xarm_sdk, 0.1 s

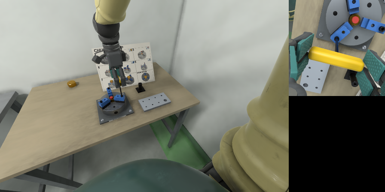R 579 -62 221, 0 0 -100, 100 6 0, 79. Base. Head -21 44. Camera 127 -30 522, 67 -26 -69, -36 -93 0
arm.set_servo_cartesian([579.3, -62.3, 220.5, 179.8, 0.1, 93.4])
arm.set_gripper_position(602)
base.move(0.0, 0.0, 0.0)
head.move(-20.8, 43.8)

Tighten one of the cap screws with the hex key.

arm.set_servo_cartesian([579.1, -59.1, 232.5, 179.8, 0.1, 100.2])
arm.set_gripper_position(530)
base.move(0.0, 0.1, 0.0)
head.move(-20.7, 43.8)
